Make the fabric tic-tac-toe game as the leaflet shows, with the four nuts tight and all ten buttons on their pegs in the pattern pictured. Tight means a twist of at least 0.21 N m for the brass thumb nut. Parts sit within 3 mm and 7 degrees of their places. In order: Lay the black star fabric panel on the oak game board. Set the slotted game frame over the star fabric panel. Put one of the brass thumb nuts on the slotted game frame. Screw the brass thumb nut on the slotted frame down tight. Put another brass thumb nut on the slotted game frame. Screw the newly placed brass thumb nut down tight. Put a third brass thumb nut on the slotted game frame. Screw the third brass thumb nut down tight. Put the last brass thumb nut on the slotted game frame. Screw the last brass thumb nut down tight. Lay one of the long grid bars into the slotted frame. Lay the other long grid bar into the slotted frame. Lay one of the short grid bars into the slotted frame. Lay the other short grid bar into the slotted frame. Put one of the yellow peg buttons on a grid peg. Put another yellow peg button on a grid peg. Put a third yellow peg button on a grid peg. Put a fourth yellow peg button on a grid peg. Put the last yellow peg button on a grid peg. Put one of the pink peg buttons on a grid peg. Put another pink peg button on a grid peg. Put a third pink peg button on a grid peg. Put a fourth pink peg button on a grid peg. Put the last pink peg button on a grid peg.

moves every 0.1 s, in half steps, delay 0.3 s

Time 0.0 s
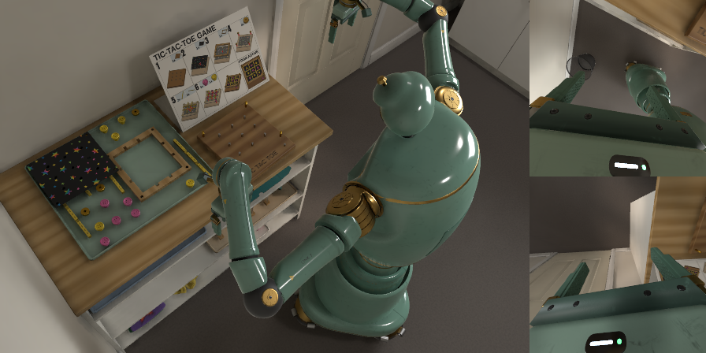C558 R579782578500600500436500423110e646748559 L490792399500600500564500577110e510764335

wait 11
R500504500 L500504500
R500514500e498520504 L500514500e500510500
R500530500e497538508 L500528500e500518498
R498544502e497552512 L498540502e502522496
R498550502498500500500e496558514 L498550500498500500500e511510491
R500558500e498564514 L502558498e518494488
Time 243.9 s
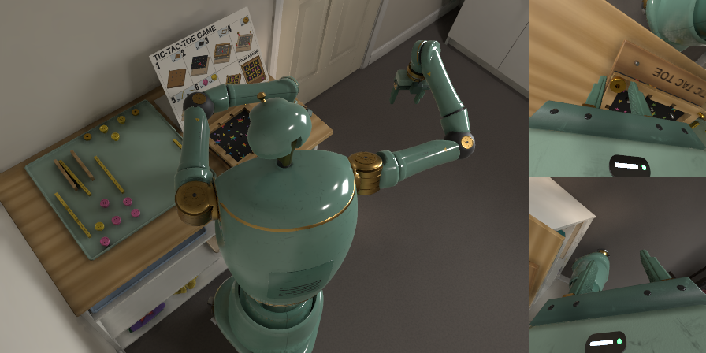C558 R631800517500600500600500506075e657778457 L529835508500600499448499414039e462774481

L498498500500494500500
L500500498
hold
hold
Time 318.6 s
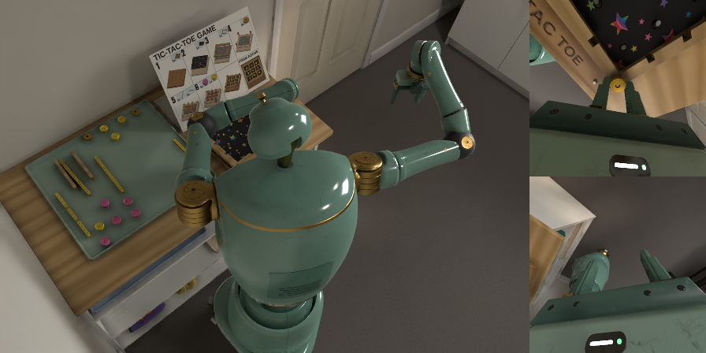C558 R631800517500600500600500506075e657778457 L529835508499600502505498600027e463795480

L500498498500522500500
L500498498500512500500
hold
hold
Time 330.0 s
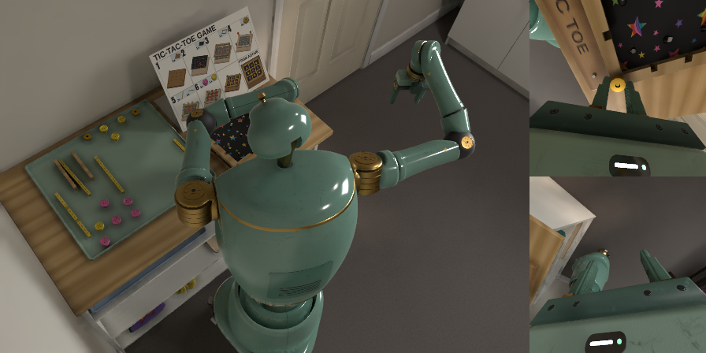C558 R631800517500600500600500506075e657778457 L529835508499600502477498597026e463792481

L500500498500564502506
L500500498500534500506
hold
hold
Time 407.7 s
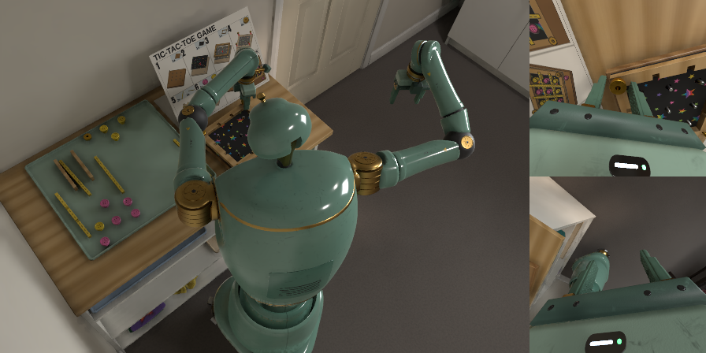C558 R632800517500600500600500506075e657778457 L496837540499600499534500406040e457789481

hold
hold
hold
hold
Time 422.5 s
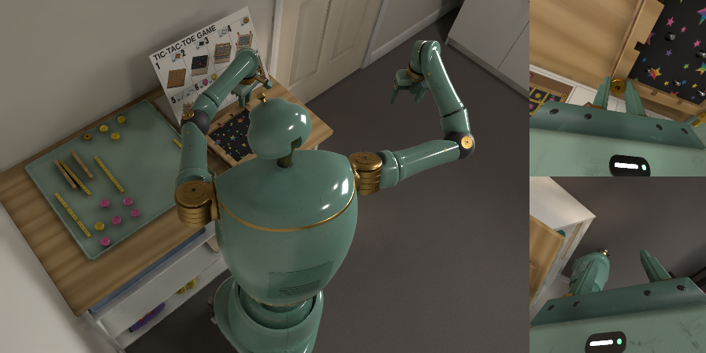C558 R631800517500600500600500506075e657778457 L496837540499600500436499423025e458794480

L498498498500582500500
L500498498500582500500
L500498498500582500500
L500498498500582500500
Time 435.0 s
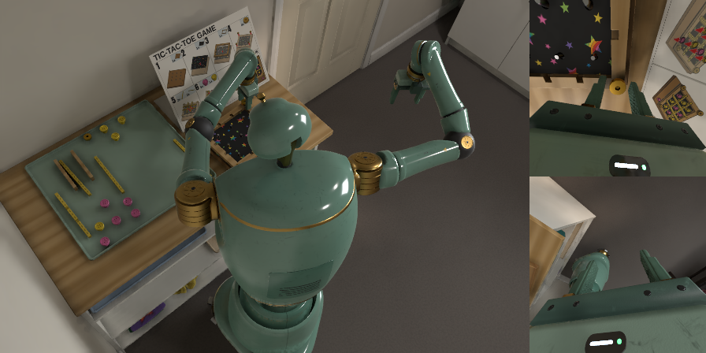C558 R631800517500600500600500506075e657778457 L496837540500600501446499584040e461800479

L500500500500500500496
hold
L500498498500500500496
L500498498
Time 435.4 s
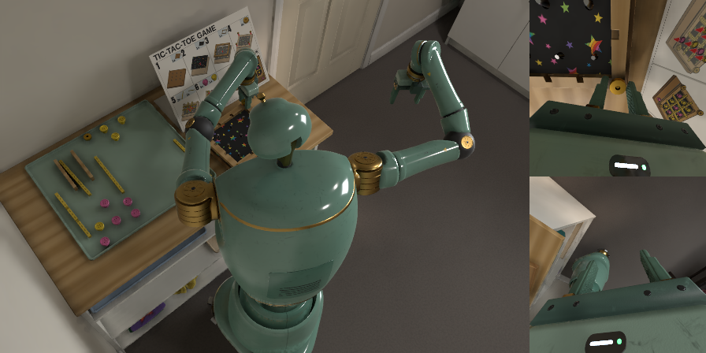C558 R631800517500600500600500506075e657778457 L496837540500600501446499584032e461800479

L500498498500500500496
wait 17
L500498498500500500514
hold
hold
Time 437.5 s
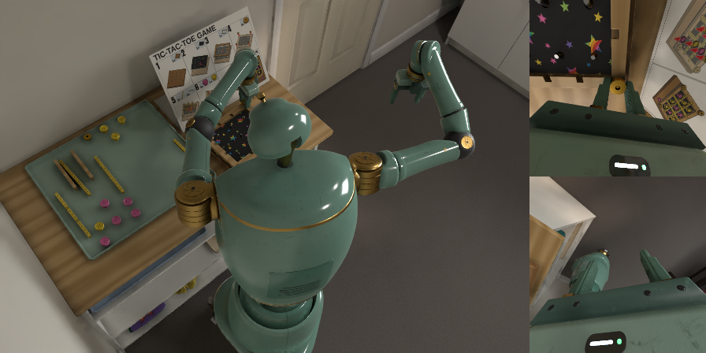C558 R631800517500600500600500506075e657778457 L496837540500600501446500584025e461800479

hold
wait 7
L500500500500486500500
L500500500500462500500
L500498500500444500500
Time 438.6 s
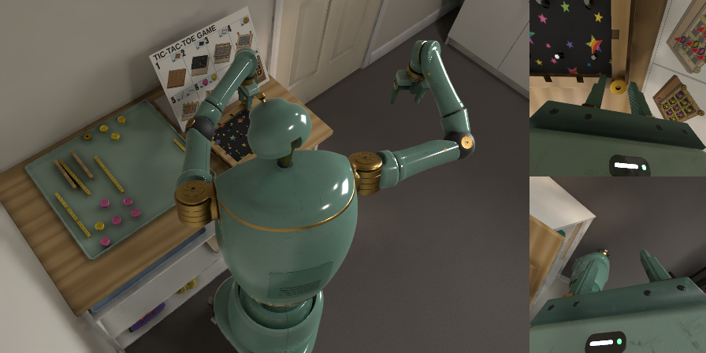C558 R631800517500600500600500506075e657778457 L497837540500600500446500584039e462800479

L498498498500436498500
L500498498500436498500
L500498498500436500500
L500498500500438500500
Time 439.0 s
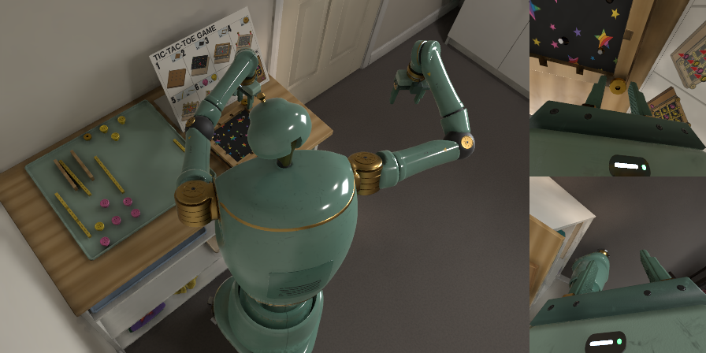C558 R631800517500600500600500506075e657778457 L497837540500600500424500565039e461799479

L500500500500438500500
L498500500500436498500
L498498498500436498500
L500498498500438500500
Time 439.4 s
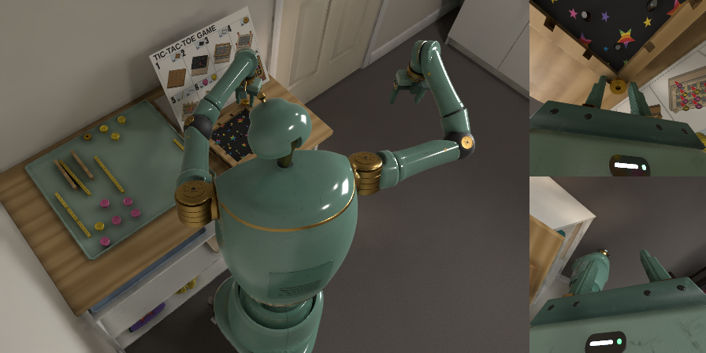C558 R632800517500600500600500506075e657778457 L497837540500600501403500523039e460798479

L500498498500438500500
L500498498500436500500
L500498500500436498500
L500498500498438498500
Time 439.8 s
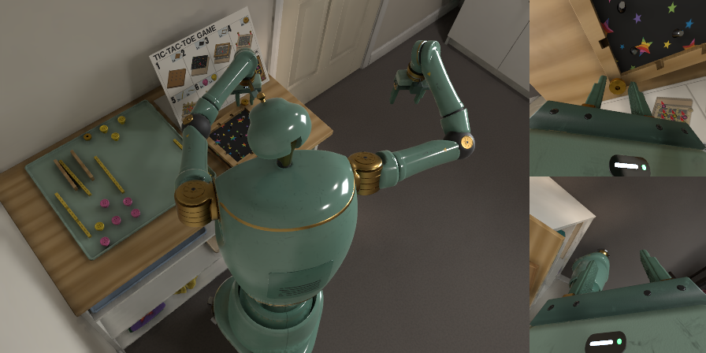C558 R631800517500600500600500506075e657778457 L496837540501600501403501477039e459797479

L500500498498438500500
L500500498500436500500
L500498500500436500500
L500498500500438498500
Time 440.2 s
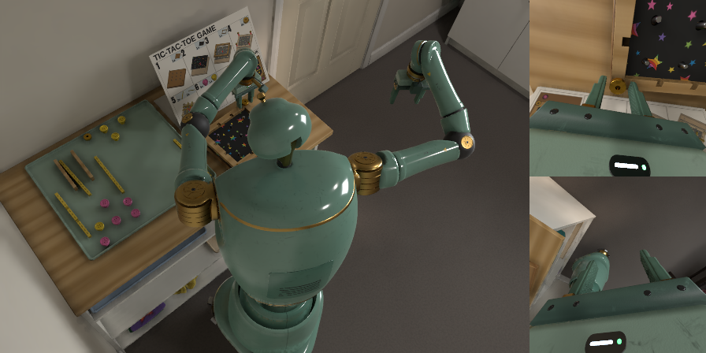C558 R631800517500600500600500506075e657778457 L496837540501600501423501436039e458796480

L500498498500438498500
L498498498500436500500
L500498498500436500500
L500498498500438500500
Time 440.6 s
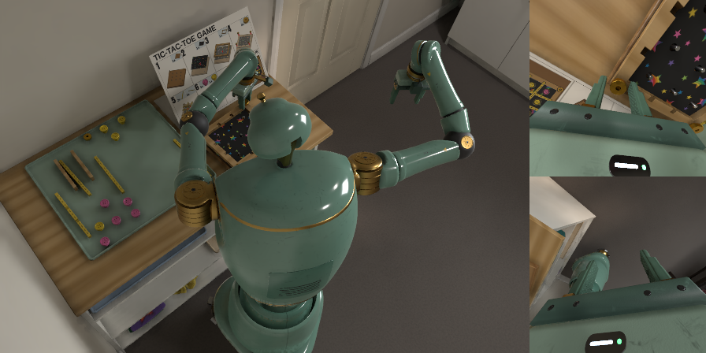C558 R632800517500600500600500506075e657778457 L497837540501600501460502408039e457794480

L500500500500438498500
L500500500500436498500
L500498498498436498500
L500498498498438500500
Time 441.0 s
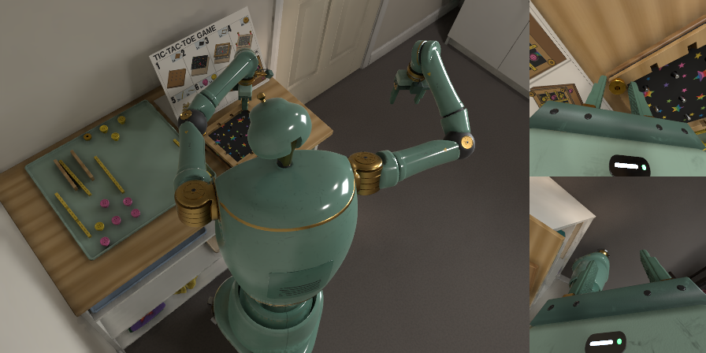C558 R632800517500600500600500506075e657778457 L496837540500600502506502400039e456793480

L498498500500452500500
L500498500500476500500
hold
L500500498500500500500
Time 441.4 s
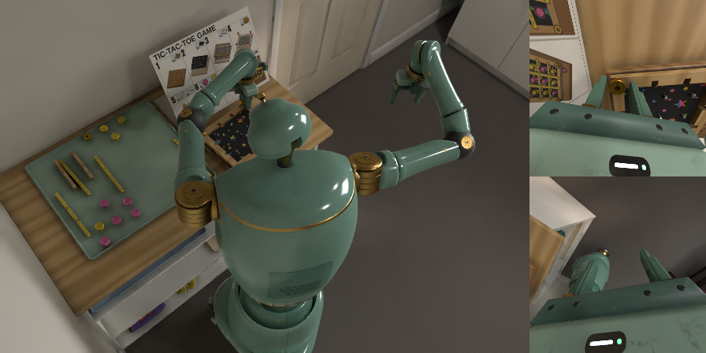C558 R632800517500600500600500506075e657778457 L497837540500600501549501413039e456791480

hold
hold
hold
hold
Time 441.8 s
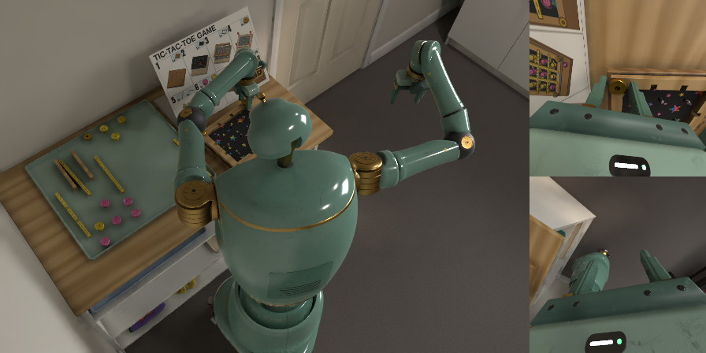C558 R632800517500600500600500506075e657778457 L497837540500600502554501416039e456791480

L498498500500500500496
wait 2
L500498498500500500496
hold
L500500498500500500496
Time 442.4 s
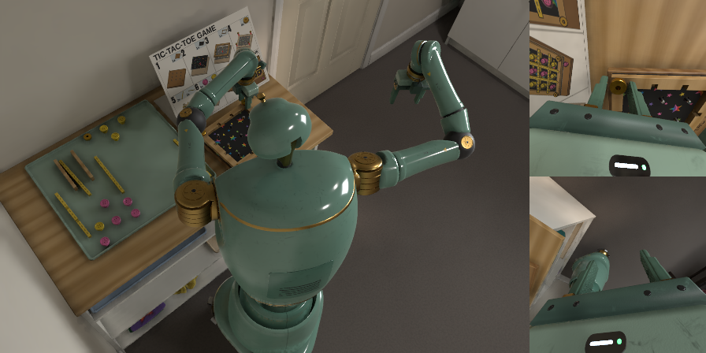C558 R631800517500600500600500506075e657778457 L496837540501600501554501416035e455791480

hold
L500500500500500500496
L500498500
L500498500500500500496
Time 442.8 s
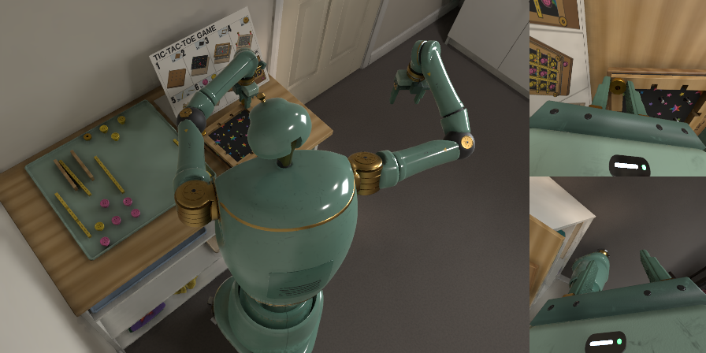C558 R631800517500600500600500506075e657778457 L496837540501600501554501416027e455791480

hold
hold
L500498498
hold
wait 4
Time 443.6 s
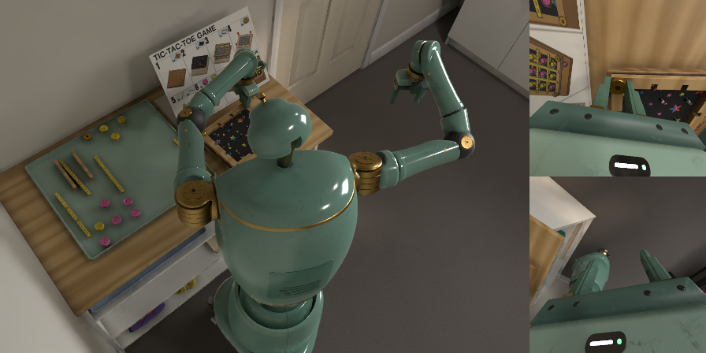C558 R631800517500600500600500506075e657778457 L496837540500600501554501416025e455791480

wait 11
L500498498500506500500
L500498498500520500500
L500498498500530500500
L500498498500532500500
L500498498500532500500
L500498500502532500500
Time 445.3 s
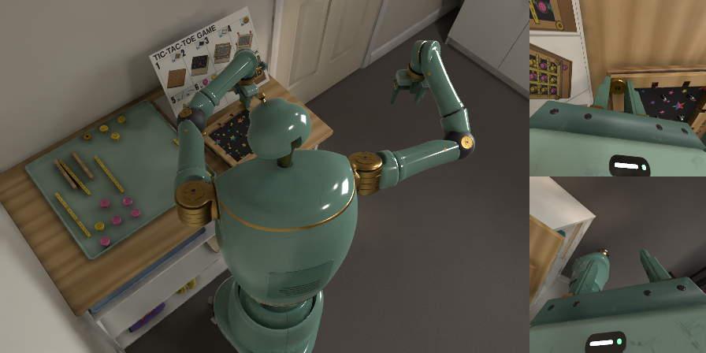C558 R631800517500600500600500506075e657778457 L496837540501600501546501411025e455791480

L500498500502530500500
L500498500500530500500
L500498500500532500500
L500498500502532500500
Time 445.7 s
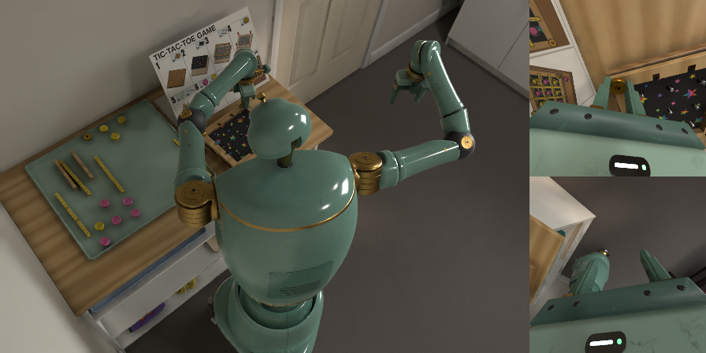C558 R631800517500600500600500506075e657778457 L496837540501600501524501403025e456792480

L498498498502532500500
L498498498500532500500
L498498498500532502500
L500498500500530502500
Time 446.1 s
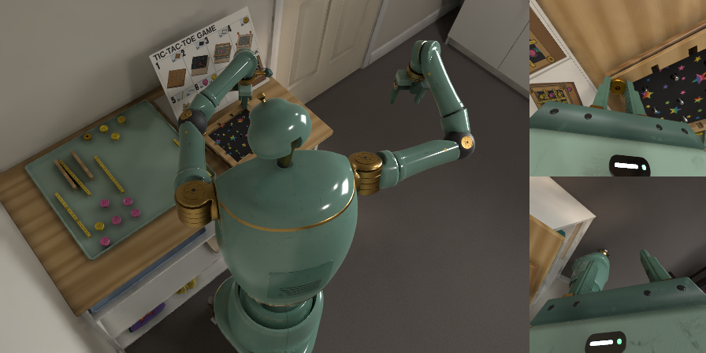C558 R631800517500600500600500506075e657778457 L496837540501600501502501400025e456793480

L500498500500530500500
L500498500502532500500
L500498500502532500500
L500498500502532500500
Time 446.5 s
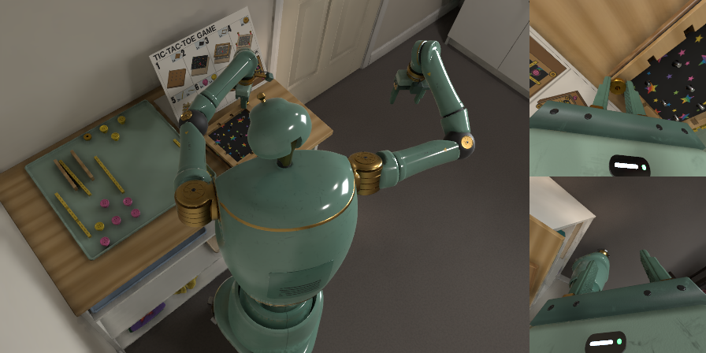C558 R631800517500600500600500506075e657778457 L496837540501600501479501402025e457794480

L500498500500524500500
L500498500500512500500
hold
hold
